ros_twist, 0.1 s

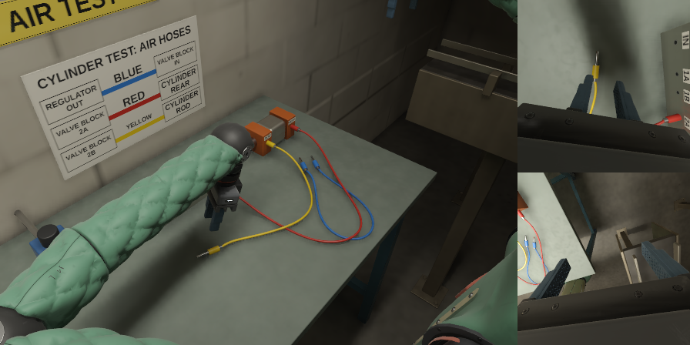R 739 -624 375, 0 1 -100, 0 -100 -1, 110. L 645 175 100, 9 25 -96, 94 -34 0, 33. Camera 102 510 783, 57 -50 -65, -66 -75 0

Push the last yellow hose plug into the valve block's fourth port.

right_twist: {linear: {x: -0.001, y: -0.001, z: 0.000}, angular: {x: 0.00, y: 0.00, z: 0.00}}
right_gripper: {position: 0.110}
left_twist: {linear: {x: -0.024, y: 0.007, z: -0.088}, angular: {x: 0.00, y: 0.00, z: 0.17}}
left_gripper: {position: 0.033}
